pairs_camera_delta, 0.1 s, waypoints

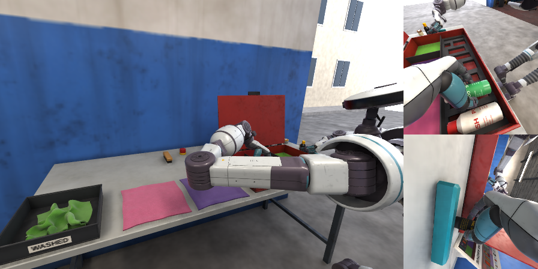R 758 113 1428, -70 23 68, -65 19 -73, 30, tips 21 31 153, 29 81 155, 6 81 154. L 339 194 1058, 2 99 -16, -90 -5 -43, 36, tips 21 -27 153, 30 -84 155, 6 -84 154. Base. Camera 1361, 2 -96 -28

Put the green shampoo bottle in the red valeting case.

R: position x=+1 y=+0 z=-1 rotation rx=-0.3 ry=+0.3 rz=-0.2 grip=-14 thumb thumb_x=+1 thumb_y=+15 thumb_z=-4 index index_x=+0 index_y=-10 index_z=-2 middle middle_x=+0 middle_y=-4 middle_z=-1 | L: position x=+1 y=+0 z=+0 rotation rx=+0.4 ry=-0.1 rz=+0.2 grip=-15 thumb thumb_x=+1 thumb_y=-14 thumb_z=-2 index index_x=+0 index_y=+9 index_z=-2 middle middle_x=+0 middle_y=+4 middle_z=-1 | base forward=+0 left=+0 turn_left=+0.0
